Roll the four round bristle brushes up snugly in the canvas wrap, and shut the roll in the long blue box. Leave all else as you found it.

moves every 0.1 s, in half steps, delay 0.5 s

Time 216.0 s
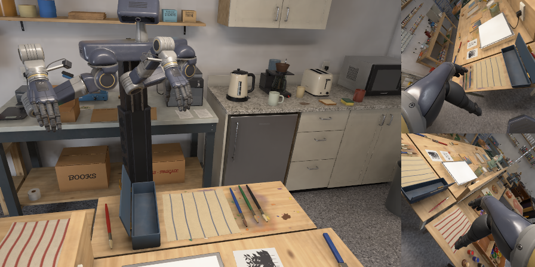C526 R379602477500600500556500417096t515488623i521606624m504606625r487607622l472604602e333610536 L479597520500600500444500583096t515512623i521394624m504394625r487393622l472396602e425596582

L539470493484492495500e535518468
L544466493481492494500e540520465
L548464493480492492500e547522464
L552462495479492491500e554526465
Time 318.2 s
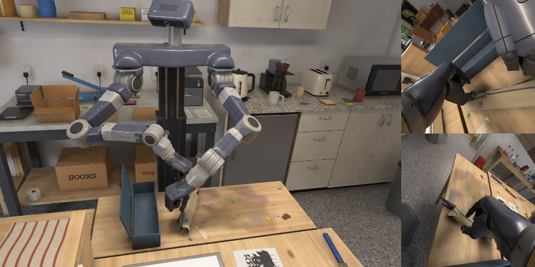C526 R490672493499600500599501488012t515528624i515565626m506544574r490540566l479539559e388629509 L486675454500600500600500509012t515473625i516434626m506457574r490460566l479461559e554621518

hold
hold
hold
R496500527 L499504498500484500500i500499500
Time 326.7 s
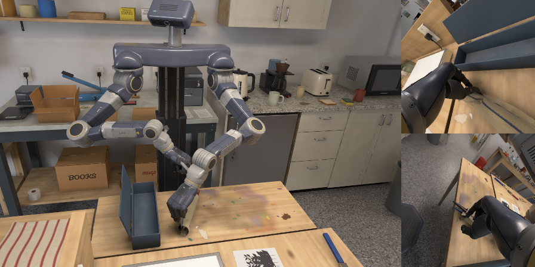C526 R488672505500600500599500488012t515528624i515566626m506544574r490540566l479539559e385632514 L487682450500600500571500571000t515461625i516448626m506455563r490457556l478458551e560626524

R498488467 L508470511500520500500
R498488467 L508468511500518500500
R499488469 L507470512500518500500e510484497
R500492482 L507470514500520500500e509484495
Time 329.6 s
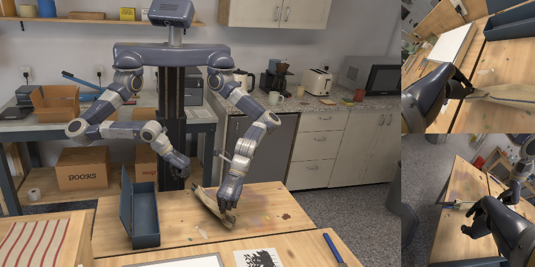C526 R487668494500600500599500488012t515528624i515566626m506544574r490540566l479539559e386628510 L530673453499600500548501588000t514461625i516448626m506455563r490457556l478458551e582625544

R538500496499538498500 L559500535500482500500e511506546
R538498496500540500500 L556502538502484499500e509508547
R536498495498540501500 L555502539502486499500e506506546
R536498495498538501500 L555502536500486500500e506504546
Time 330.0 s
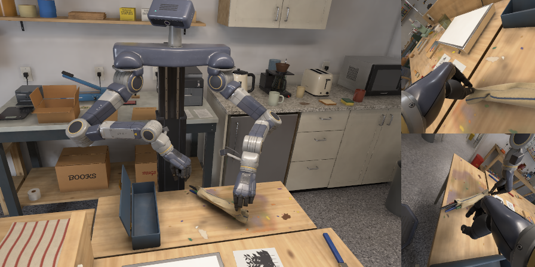C526 R489668493500600500598500482012t515528624i515566626m506544574r490540566l479539559e387629510 L544674459500600500528500596000t514461625i516448626m506455563r490457556l478458551e586628554

R536500495500538500500 L555500536500486500500
R536500495500538500500 L555502539502488499500
R536498495499538498500e563504487 L555502539502488499500
R537498494497538499500e563500487 L555502539500486500500
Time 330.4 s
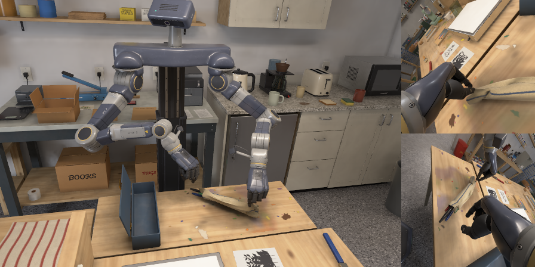C526 R497668492500600501589500455012t515528624i515566626m506544574r490540566l479539559e397635508 L557675466500600500514500599000t514461625i516448626m506455563r490457556l478458551e588630565

R536500495498538501500e567498490 L555500539500486500500
R536500495500538500500e569496493 L554500537500486500500
R536498495499538498500e569494493 L550500535500488500500
R536498495499538498500 L530500523502492499500
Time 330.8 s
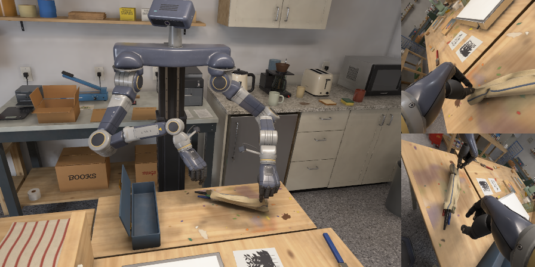C526 R505668490500600501573501431012t515528624i515566626m506544574r490540566l479539559e410638506 L569675474500600500504500600000t514461625i516448626m506455563r490457556l478458551e589631576

R531498495500536500500
R519498497500522500500 L498498501
hold
hold
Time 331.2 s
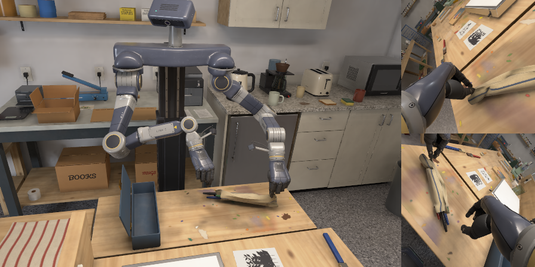C526 R515668488500600500547500412012t515528624i515566626m506544574r490540566l479539559e428638503 L583676483499600500492500600000t514461625i516448626m506455563r490457556l478458551e588632588

hold
hold
hold
R496500502 L498498501
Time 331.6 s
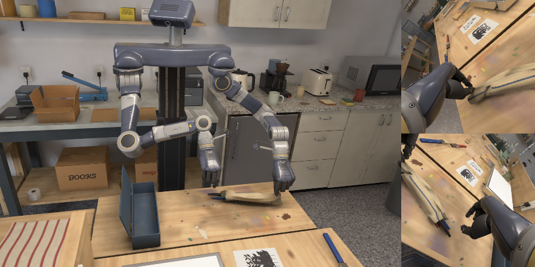C526 R521668487500600500527500404012t515528624i515566626m506544574r490540566l479539559e437637503 L586676485500600501490499599000t514461625i516448626m506455563r490457556l478458551e588632588

R496500500
L496498500
hold
hold
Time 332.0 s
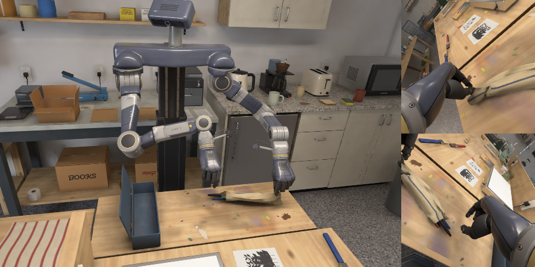C526 R521668487500600500527500404012t515528624i515566626m506544574r490540566l479539559e437637503 L586676485500600501490499599000t514461625i516448626m506455563r490457556l478458551e589632588

hold
hold
hold
hold
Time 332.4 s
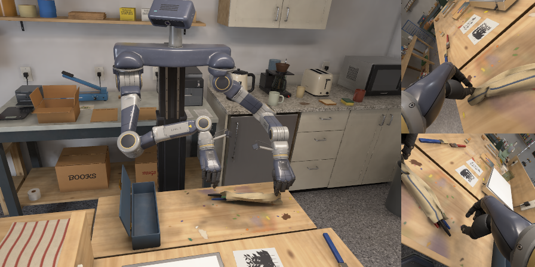C526 R520668487500600500528500404012t515528624i515566626m506544574r490540566l479539559e437637503 L586676485500600501490499599000t514461625i516448626m506455563r490457556l478458551e589632588

hold
hold
hold
hold
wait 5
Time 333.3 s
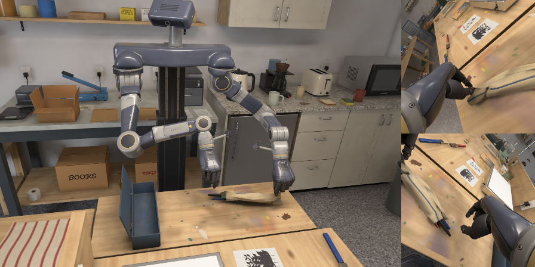C526 R520668487500600500528500404012t515528624i515566626m506544574r490540566l479539559e437637503 L586676485500600501490499599000t514461625i516448626m506455563r490457556l478458551e589632588

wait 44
R496500502
R494500501 L494498501 B500502500
R491498500 L491496500 B500503500
R488498499 L488498499 B500505500
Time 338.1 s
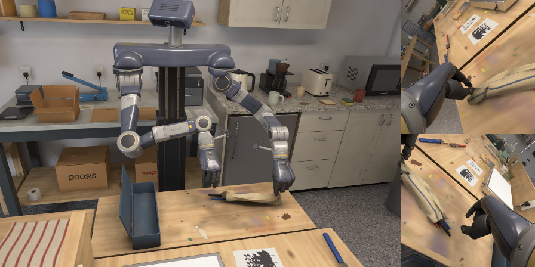C526 R520668487500600500528500404012t515528624i515566626m506544574r490540566l479539559e437637503 L586676485500600501490499599000t514461625i516448626m506455563r490457556l478458551e589632588

R487498500 L487498500497500499500 B500506500
R484500499 L484498499 B500507500
R481500499 L481498499500500500500 B500508500
R478498496 L478498496 B500510500
R476498497 L478498496 B500511500
R476500497 L476498497 B500512500
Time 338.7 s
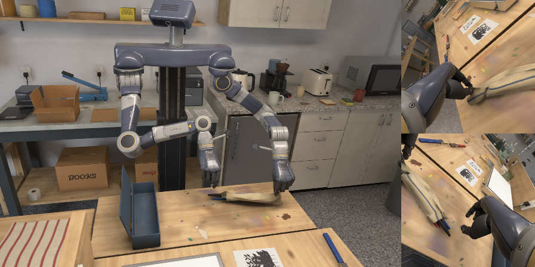C526 R520668487500600500528500404012t515528624i515566626m506544574r490540566l479539559e437637504 L586676484500600501490499599000t514461625i516448626m506455563r490457556l478458551e589632588

R474500498 L471498497 B500513500
R471498497e475500500 L471498497e501500488 B500514500
R469498496 L470498495 B500514500
R468498494 L469498496 B500515500
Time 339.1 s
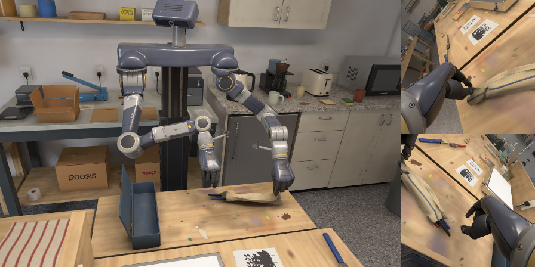C526 R520668487500600500527500404012t515528624i515566626m506544574r490540566l479539559e437639505 L585676484500600500490500599000t514461625i516448626m506455563r490457556l478458551e593633588

R468500494 L466498495 B500516500
R468500494 L466498495 B500516499
R466500495 L468498494 B500516499
R466498495 L466498495 B500517500
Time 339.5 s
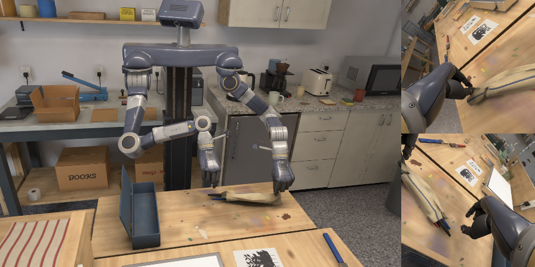C526 R520668487500600500528500404012t515528624i515566626m506544574r490540566l479539559e437639507 L585676485500600500490500599000t514461625i516448626m506455563r490457556l478458551e597634587

R466498495 L466498495 B500517500
R466500495e471500506 L466500495 B500517500
R466500495e470500507 L465498494 B500516500
R466498495e472502510 L466498495 B500516500
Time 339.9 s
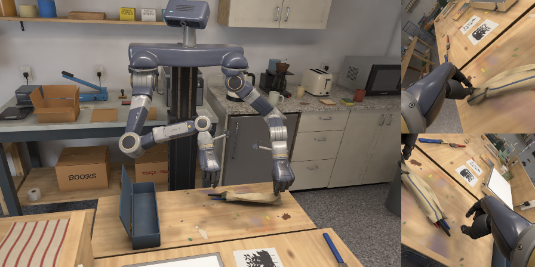C526 R520668487500600500528500404012t515528624i515566626m506544574r490540566l479539559e437641510 L585676484500600500490500599000t514461625i516448626m506455563r490457556l478458551e603636586

R466498495e473502512 L467498497 B500516500
R469500496 L469498496 B500515500
R471500497 L470498495 B500514500
R470500495 L470498495 B500514500
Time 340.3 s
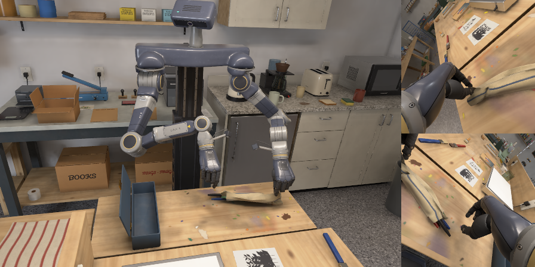C526 R520668487500600500527500404012t515528624i515566626m506544574r490540566l479539559e438642514 L585676484500600500490500599000t514461625i516448626m506455563r490457556l478458551e608638584

R472498494 L473498496e498498483 B500513500
R476498497 L476498497 B500512500
R477500499 L478498498 B500511500
R478500498 L478498498 B500510500
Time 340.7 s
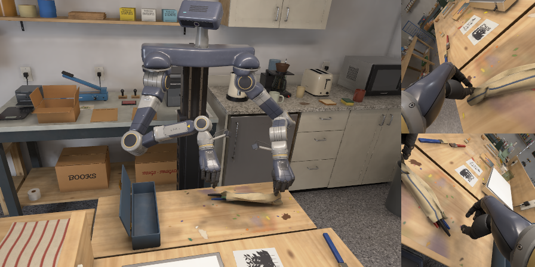C526 R520668487500600500527500404012t515528624i515566626m506544574r490540566l479539559e438643518 L585676484500600500490500599000t514461625i516448626m506455563r490457556l478458551e614639582

R481498499 L481498499 B500509500
R484498499 L484498499 B500508500
R487500498 L487498500 B500506500
R490500498 L490500498 B500505500
